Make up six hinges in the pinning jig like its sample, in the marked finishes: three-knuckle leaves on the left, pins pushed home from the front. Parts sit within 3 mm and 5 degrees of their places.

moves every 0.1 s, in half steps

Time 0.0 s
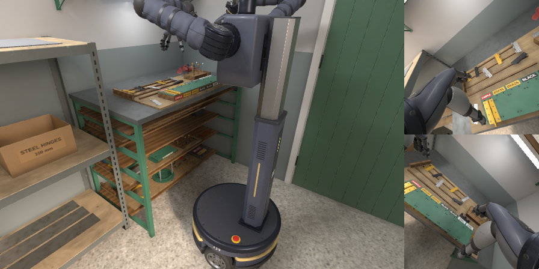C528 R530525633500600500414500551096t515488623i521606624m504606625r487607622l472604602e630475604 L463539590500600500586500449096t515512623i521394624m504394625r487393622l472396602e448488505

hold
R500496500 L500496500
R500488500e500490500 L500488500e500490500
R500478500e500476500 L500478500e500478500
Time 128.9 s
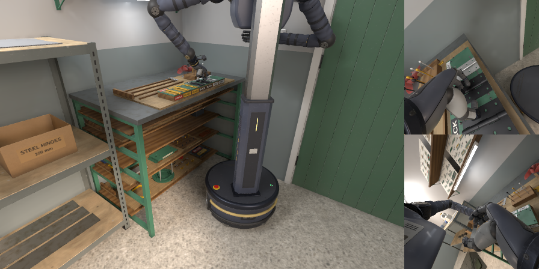C528 R576520638439491421421501561045t515517624i521577625m504577625r488578622l473580609e688526614 L505597637506600494440499420027t516482607i516425608m506456565r490458557l478459552e441489597

L500466506502496501500t499502499l501502505
L505460525504488501500m500500506r500501506l500501503
L508460549509476502500m500500505r500501505l500500502
L502456576513464503500m500500504r500501505l500500502
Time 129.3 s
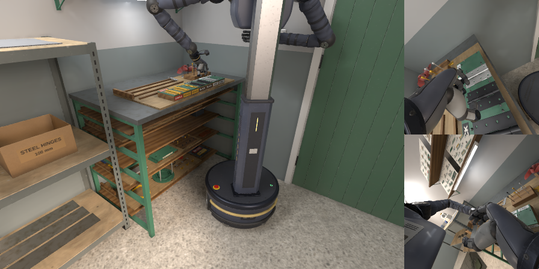C528 R576520638439491421421501561045t515517624i521577625m504577625r488578622l473580609e688526614 L506588645504600500451502413029t516483607i516423608m506456572r490460564l478461556e440485597

L495452597514458505500m500500503r500500502e503506521
L484454606514460505500r500500501l501500502e503506530
L475456608514462505500r500500501l501500502
L465460607512464505500
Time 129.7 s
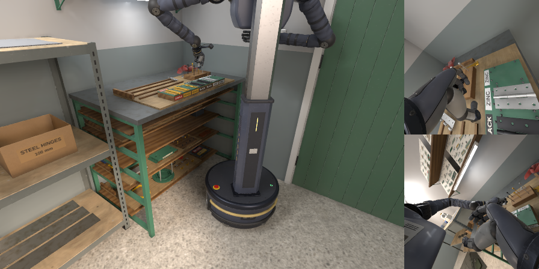C528 R576520638439491421421501561045t515517624i521577625m504577625r488578622l473580609e688526614 L501578669500599511480511403029t516483607i516423608m506456574r490460566l479461558e441486602

L456462605512468505500l500500502
L452466604512472505500
L444472603510474504500
L440478602510474504500
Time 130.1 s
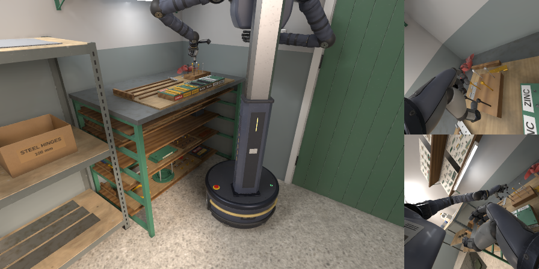C528 R576520638439491421421501561045t515517624i521577625m504577625r488578622l473580609e688526614 L489571693494598518501518402029t516483607i516423608m506456574r490460566l478461560e442489608

L437482602510476504500e513510540
L433490601510476501500e516510546
L431500599508474499500
L435520595508472499500
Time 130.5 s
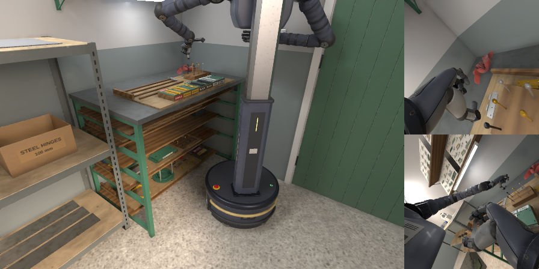C528 R576520638439491421421501561045t515517624i521577625m504577625r488578622l473580609e688526614 L474570715489597522520524405029t516483607i516423608m506456574r490460566l478461560e446491618

L442540587508468497500
L469566563507466495500
L497586534504466495500
L511580512503476497500
